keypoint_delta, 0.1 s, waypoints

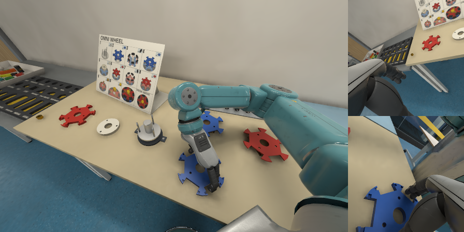R 83 363 148, 0 100 -1, 42 -1 -91, 96, tips 15 -12 123, 24 105 124, 6 106 125. L -483 116 -60, 0 100 0, 38 0 -92, 96, tips 15 12 123, 21 -106 124, 4 -106 125. Base. Head -23 44. Camera 384, 0 70 72, 100 0 0

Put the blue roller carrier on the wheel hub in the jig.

R499506499502500502500500501t500500500 B500500500 E501500
